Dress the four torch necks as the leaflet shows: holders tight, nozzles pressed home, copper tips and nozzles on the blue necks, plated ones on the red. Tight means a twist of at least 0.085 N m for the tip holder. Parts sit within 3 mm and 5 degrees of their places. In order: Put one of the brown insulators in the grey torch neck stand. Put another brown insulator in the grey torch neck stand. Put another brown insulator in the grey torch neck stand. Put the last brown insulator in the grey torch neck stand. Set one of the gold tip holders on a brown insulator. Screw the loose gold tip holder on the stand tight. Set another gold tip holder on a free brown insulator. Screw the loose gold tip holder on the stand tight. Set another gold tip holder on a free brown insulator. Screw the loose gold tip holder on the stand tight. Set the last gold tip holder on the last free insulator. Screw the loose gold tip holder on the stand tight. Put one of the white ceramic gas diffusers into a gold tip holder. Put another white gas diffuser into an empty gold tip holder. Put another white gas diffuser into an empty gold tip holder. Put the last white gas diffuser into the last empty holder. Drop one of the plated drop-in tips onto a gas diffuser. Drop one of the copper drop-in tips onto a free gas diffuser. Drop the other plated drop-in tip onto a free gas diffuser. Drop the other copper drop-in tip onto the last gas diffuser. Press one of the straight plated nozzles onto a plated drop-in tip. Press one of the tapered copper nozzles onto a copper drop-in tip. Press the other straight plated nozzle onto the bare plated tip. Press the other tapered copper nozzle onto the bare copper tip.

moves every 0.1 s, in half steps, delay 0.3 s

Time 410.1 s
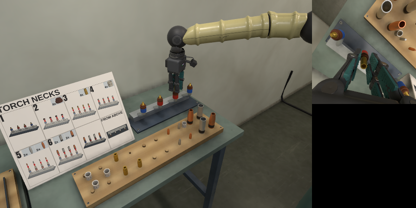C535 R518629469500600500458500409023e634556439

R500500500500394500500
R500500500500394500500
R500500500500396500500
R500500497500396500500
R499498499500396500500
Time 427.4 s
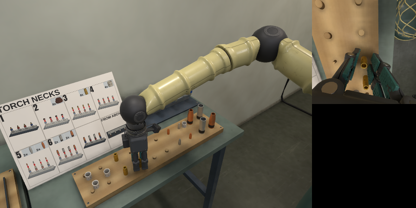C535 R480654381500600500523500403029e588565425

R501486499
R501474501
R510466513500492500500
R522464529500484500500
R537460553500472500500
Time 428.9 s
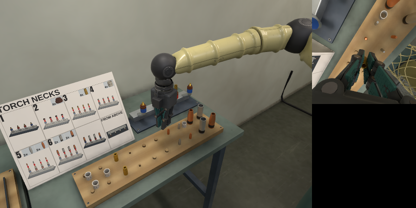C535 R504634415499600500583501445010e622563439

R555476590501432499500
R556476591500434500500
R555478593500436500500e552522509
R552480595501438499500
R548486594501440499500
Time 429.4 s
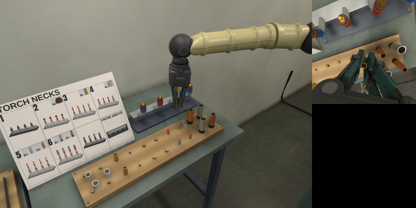C535 R520627440500600500600500505010e640566443

R544488596501446499500
R539494594503452500500
R527504585503460500500
R512510568501470499500
R499514544501482499500
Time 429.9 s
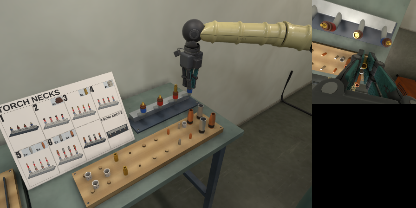C535 R534622465500600499582500558010e652571445

R493512524503490500500
R494508509
hold
hold
hold
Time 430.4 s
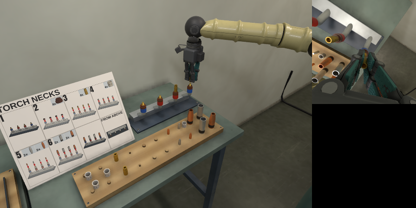C535 R537624482500600500565500576010e652574445

hold
hold
hold
R497498500
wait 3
R500504497
R500510497
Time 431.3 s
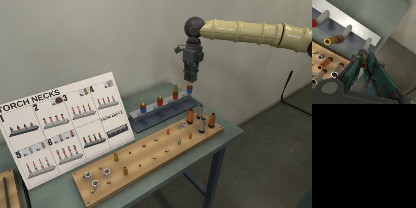C535 R537625482500600500565500576010e651574445

R500512497
R500508500
R500508500
R499508499
R499510499
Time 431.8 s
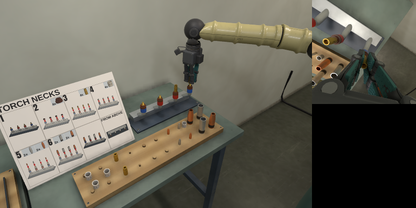C535 R537627482500600500565500576010e651575446

R499508499
R499506499
R499504499
hold
hold
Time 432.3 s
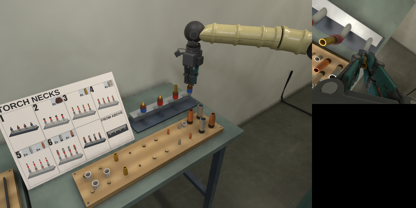C535 R537629482500600501565499576010e652576446

R499502499499542501500
R499502499499584501500e500498500
R499502499500600500500
R499502499499602501500
R499502499499602501500
R499502499500602500500
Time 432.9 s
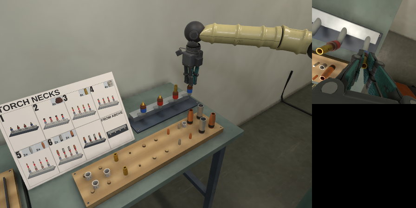C535 R537629482500600500585500553010e652575446

R499502499500602500500e499494499
R499502499499602501500
R499502499499602501500
R499502499500602500500
R499502499500602500500
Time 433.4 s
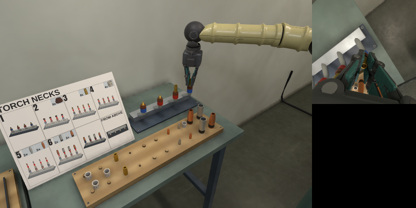C535 R537629482500600500592500461010e651572445

R499502499499602501500
R499502499500600500500
R499502499500602500500e497488497
R499502499499602501500
R499502499500602500500
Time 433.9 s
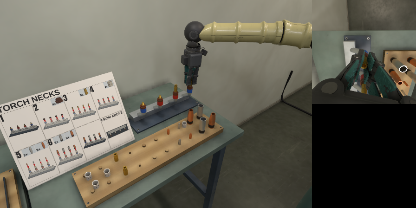C535 R537629482500600500521500402010e651568444

R499502499500602500500
R499502499500602500500
R499502499500600500500
R499502499500600500500e499486496
R499502499500604500500
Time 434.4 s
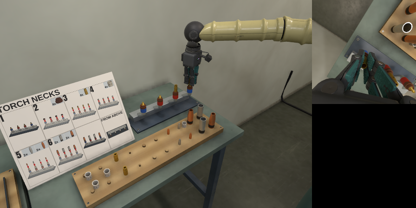C535 R537629482500600500432500427010e650563443

R499502499500606500500
R499502499500606500500
R499504499500606500500
R499504499500606500500
R499504499500606500500
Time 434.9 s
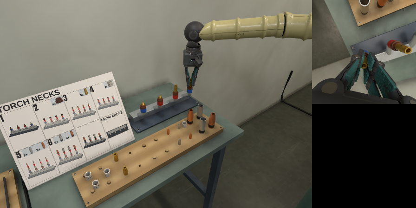C535 R537629482500600500401500514010e649557441

R499504499500604500500e493480490
R499504499500592500500
R499504499500572500512
R499504499500544500500
R500500500500518500500
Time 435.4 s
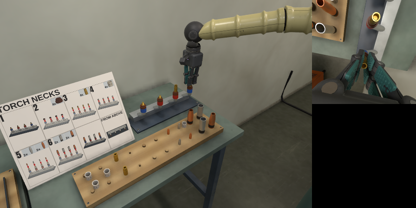C535 R537629482500600500458500591010e647550438

hold
hold
R499500499500468500500
R499500499500426500500
R500500500500404500500
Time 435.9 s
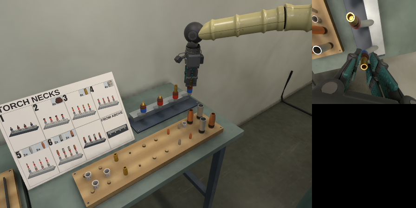C535 R537630482500600500493500600022e646548437

R501498501500398500500
R500500500500396500500
R499500499500396500500
R499500499500396500500
R500500500500396500500e509530511
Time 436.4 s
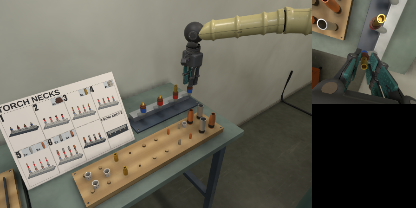C535 R537629482500600500434500575022e648552439

R500500500500396500500
R500502500500396500500
R499500499500396500500
R499500499500396500500
R500498500500398500500
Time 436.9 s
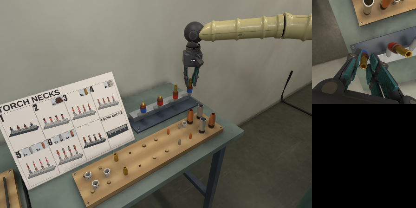C535 R537629482500600500401500487022e650559442

R500498500500398500500
R499500499500396500500
R499500499500396500500e504526507
R500500500500396500500
R500500500500396500500
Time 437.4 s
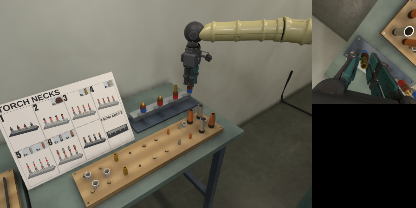C535 R537629482500600500454500411022e651564443

R500500500500396500500
R499500499500396500500
R500500500500396500500
R500500500500396500500
R500500500500398500500
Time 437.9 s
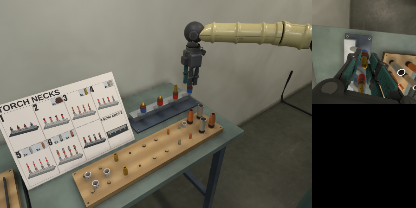C535 R537629482500600500548500412022e651570445

R499498499500398500500e500516503
R499498499500396500500
R500502500500404500500
R500500500500422500500
R499498499500446500477
